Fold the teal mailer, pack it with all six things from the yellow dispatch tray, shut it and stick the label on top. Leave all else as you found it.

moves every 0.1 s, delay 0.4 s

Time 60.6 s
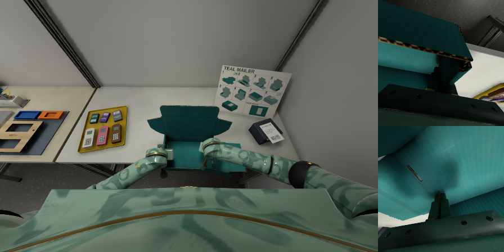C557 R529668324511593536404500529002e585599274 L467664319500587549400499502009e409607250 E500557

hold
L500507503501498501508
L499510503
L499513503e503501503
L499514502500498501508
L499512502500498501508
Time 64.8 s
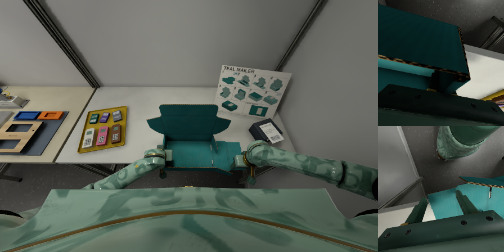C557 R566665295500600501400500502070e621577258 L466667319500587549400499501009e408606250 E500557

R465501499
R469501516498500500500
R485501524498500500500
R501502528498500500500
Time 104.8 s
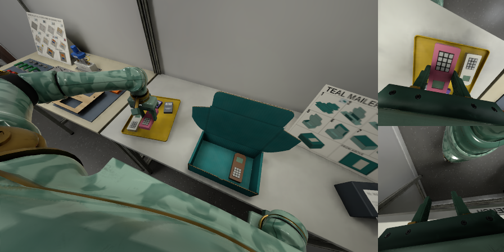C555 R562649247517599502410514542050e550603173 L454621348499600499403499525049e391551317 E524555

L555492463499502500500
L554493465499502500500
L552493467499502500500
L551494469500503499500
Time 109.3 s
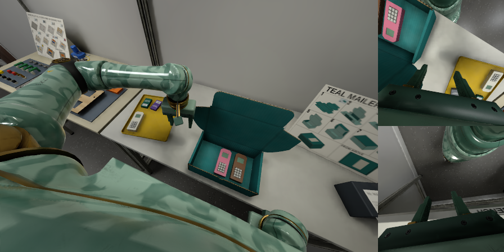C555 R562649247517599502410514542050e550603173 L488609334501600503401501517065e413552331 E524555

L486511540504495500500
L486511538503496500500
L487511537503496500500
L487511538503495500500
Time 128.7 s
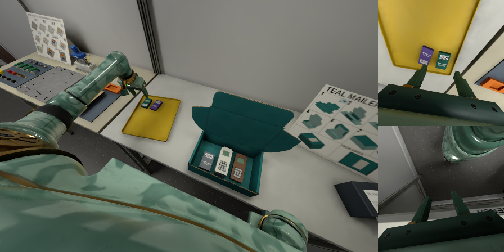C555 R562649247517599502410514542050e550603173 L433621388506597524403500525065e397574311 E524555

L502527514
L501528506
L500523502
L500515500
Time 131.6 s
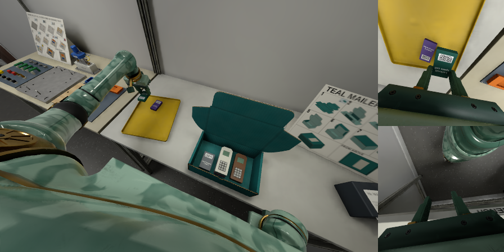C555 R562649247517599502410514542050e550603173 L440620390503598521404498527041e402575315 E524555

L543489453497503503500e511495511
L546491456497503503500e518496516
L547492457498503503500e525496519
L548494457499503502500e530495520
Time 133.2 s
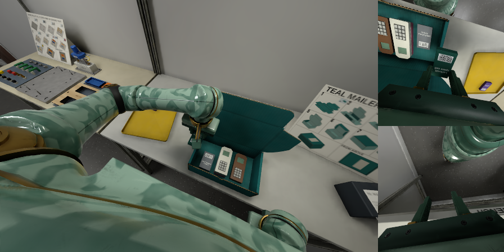C555 R562649247517599502410514542050e550603174 L512610316503598520409495540041e445572330 E524555

L500541499
L500537500
L500528500
L499517500
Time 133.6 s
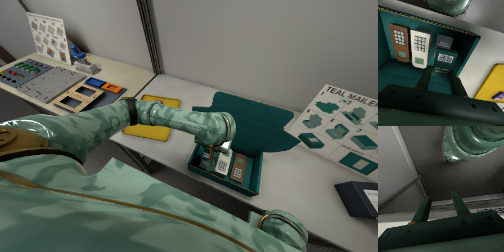C555 R562649247517599502410514542050e550603174 L520623310509597522408500540041e448584322 E524555

L499508500
hold
hold
L499498500500500500523
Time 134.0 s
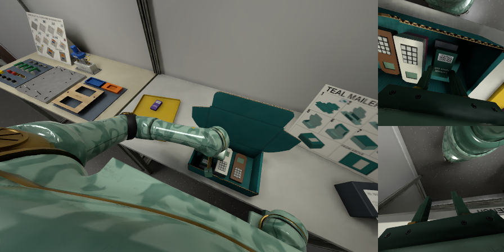C555 R562649247517599502410514542050e550603173 L520637310510597522408500540041e445590316 E524555

L499490499
L500476499
L500464500
L496459504499501501500
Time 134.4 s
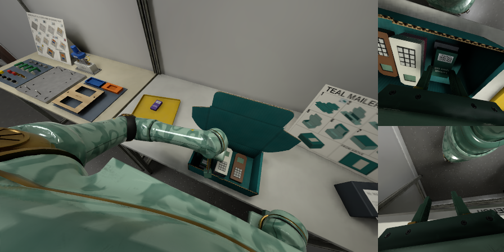C555 R562649247517599502410514542050e550603174 L520637310510597523408500540042e445590317 E524555

L490462509498501502500e498476519
L478470518497501503500e483477517
L466476528495501504500e468478514
L459480534494502505500e459478511
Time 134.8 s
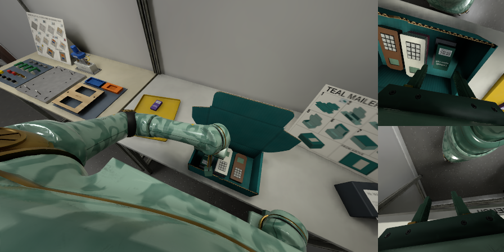C555 R562649247517599502410514542050e550603174 L520626310510597523409500540064e446584322 E524555

L455481537494503505500e456478506
L454483539495502504500e454481501
L453488539496501503500e456485495
L453494539499500501500e457492488
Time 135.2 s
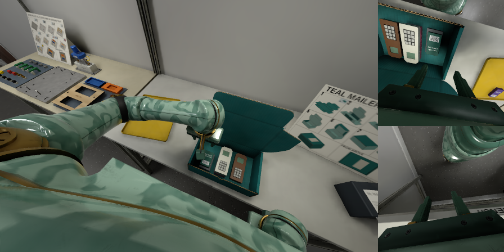C555 R562649247517599502410514542050e550603173 L509613319506598517409499542064e434574328 E524555

L456499537502499499500
L460505533504499498500
L465508531504499498500
L467510531504499498500
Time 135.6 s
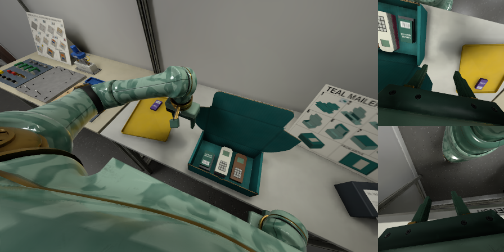C555 R562649247516599502410514542050e550603173 L489607337502599510411498545064e414568326 E524555

L468511532505499497500
L467512534504499497500
L467513536503499498500e488502488
L470512534503499499500
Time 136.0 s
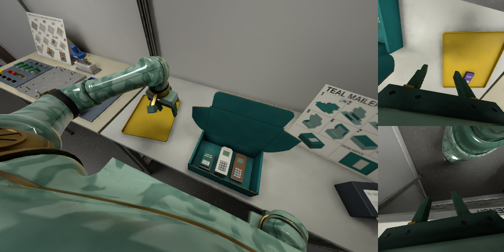C555 R562649247517599502410514542050e550603173 L472610352506599514410499544064e400567318 E524555

L473512532503500499500
L474512531503500499500
L477511527502499499500
L486506517
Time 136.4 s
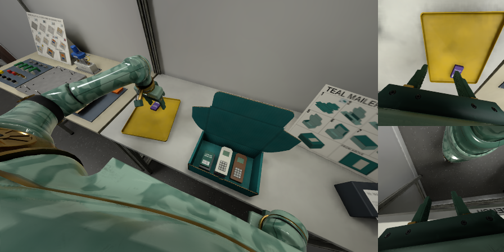C555 R562649247517599502410514542050e550603173 L457616367509598519410500543064e394568313 E524555

hold
L501500500501500500500
hold
hold
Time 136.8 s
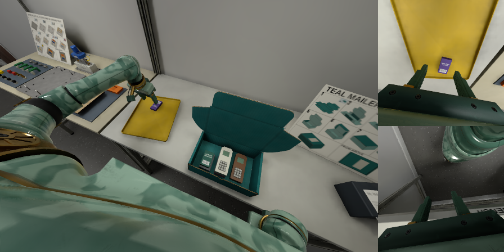C555 R562649247517599502410514542050e550603173 L446621379510597521409500542064e394568312 E524555

L504511510500501500497
L508522521500502500497
L509526523500502500500
L507525519501502500500
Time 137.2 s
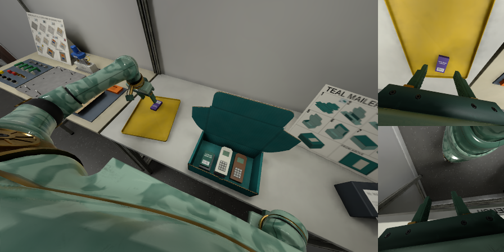C555 R562649247517599502410514542050e550603173 L446621380510597522409500542064e394568312 E524555

L504527511
L502527505
L501523502
L500516500
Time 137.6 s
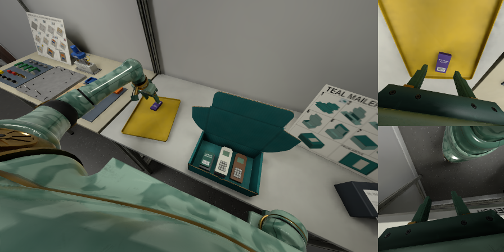C555 R562649247517599502410514542050e550603173 L449630388511597521411500545061e404575316 E524555

hold
L500501499
hold
hold
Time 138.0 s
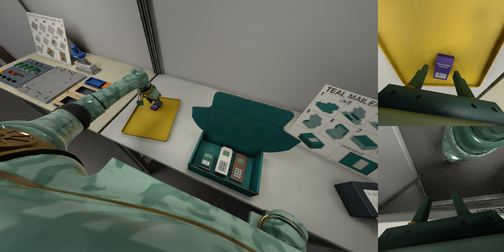C555 R562649247517599502410514542050e550603173 L450641390511597522411500546061e408579316 E524555

L500500500500500500460
L500500500500500500460
L501500500500500500460
L501500500500500500490
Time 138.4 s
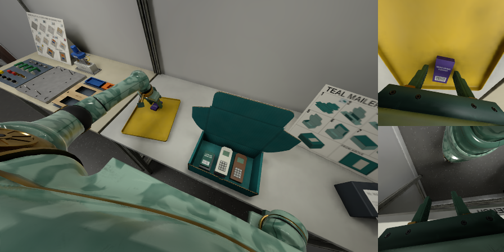C555 R562649247517599502410514542050e550603173 L450642390511597522411500546061e408579315 E524555

L500500499500500500490
L500499499500500500490
hold
L500500500
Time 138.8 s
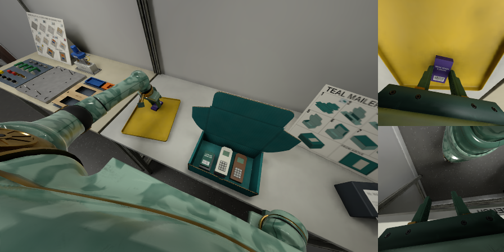C555 R562649247517599502410514542050e550603173 L450642390511597522411500546038e408579316 E524555

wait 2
L500481500
L500464498
L503459493499500500500
L508462486498499501500
L514470475497497502500
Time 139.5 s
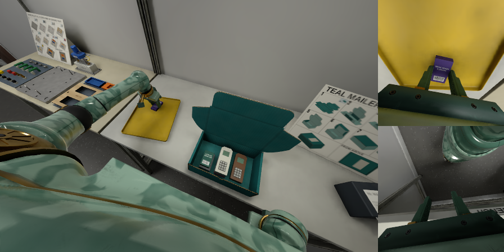C555 R562649247517599502410514542050e550603173 L450641390511597522411500546038e407578316 E524555

L520477464496496502500
L525482456495496502500
L529485452494497502500
L534486449494498503500
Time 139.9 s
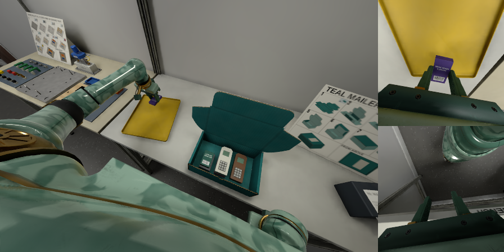C555 R562649247517599502410514542050e550603173 L452624386510597521410499544038e402572316 E524555

L538487447494499503500
L539488446494500502500
L537489449494500502500e523501514
L537490452495500502500e528501515
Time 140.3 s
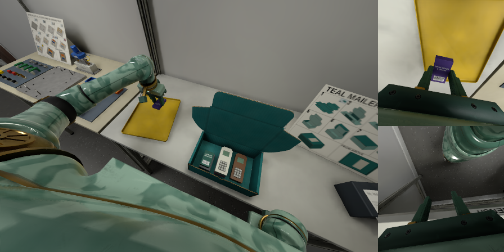C555 R562649247517599502410514542050e550603174 L464617366506599516408499539038e402570318 E524555

L537492455496500501500e531499516
L538494458e534500515
L540496461e540501513
L543498464500500499500e545502511
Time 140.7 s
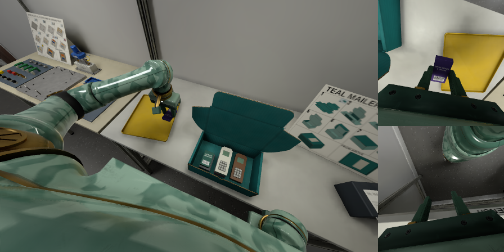C555 R562649247517599502410514542050e550603174 L480611344502600508408499539038e411570324 E524555

L544500467502501498500e547504507
L545501469503501498500e549505503
L544502471504500497500e549505500
L543503472504500497500e548504496
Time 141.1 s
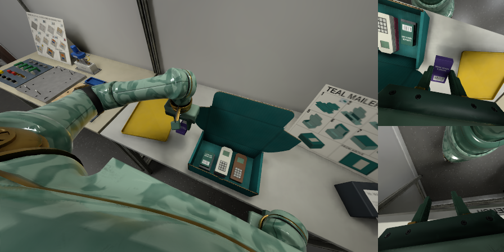C555 R562649247517599502410514542050e550603173 L497609326501600506408499539038e429570330 E524555

L543503472504501497500e549504492
L543502472504501497500e548503488
L544502472504500497500e547503484
L544502472504500497500e547503480
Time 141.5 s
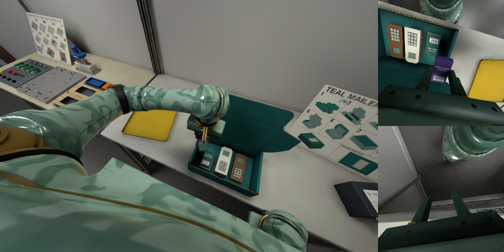C555 R562649247517599502410514542050e550603173 L517610312504599512408499539038e451571330 E524555

L542504473504501497500e542504477
L534511479503501498500e531509476
L524519485502500498500e517516477
L513530492e503524480
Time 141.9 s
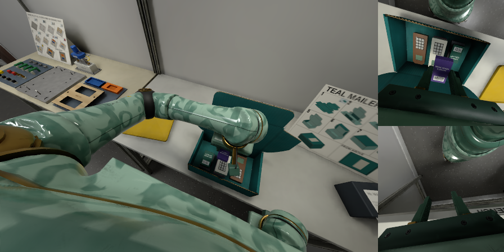C555 R562649247517599502410514542050e550603173 L536611300507598518408499540038e472572323 E524555

L504538498e493527483
L500539500
L499535501
L499527501
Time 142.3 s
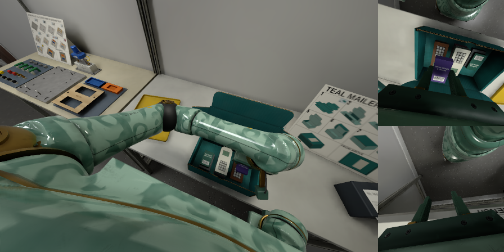C555 R562650247517599502410514542050e550603174 L550618291509597522408499540038e482578313 E524555

L498517501
L498508501
hold
hold
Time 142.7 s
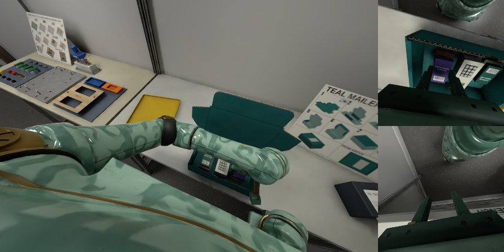C555 R562649247517599502410514542050e550603173 L550634291510597522408500540038e478586308 E524555

L499498500500500501520
L499489500
L499473500499500500500
L498461501
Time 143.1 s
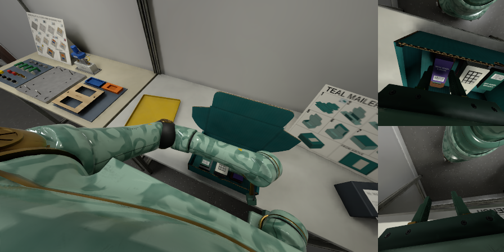C555 R562649247517599502410514542050e550603174 L550636291511597523408500540038e478587308 E524555

L493457506499503500500
L487459513499506499500
L476460522498509499500
L467462530497513498500e462484530
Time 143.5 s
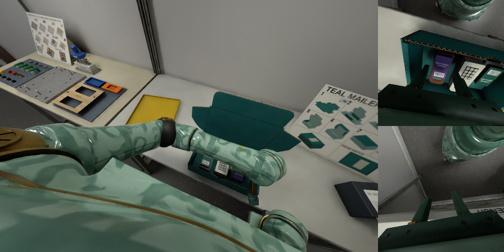C555 R562649247517599502410514542050e550603173 L550628291510597523409500540058e479583311 E524555

L463462534497515498500e454487527
L461462534497516498500e452486523
L461462534497516498500e452484520
L462463534498516498500e453485514
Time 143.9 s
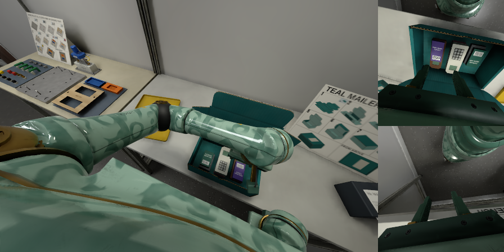C555 R562649247516599502410514542050e550603173 L542610298515597519414503550058e469574323 E524555

L466466533498516496500e456491507
L470469532499518494500e459498501
L475476531500520491500e466509494
L480481531500522487500e473520487
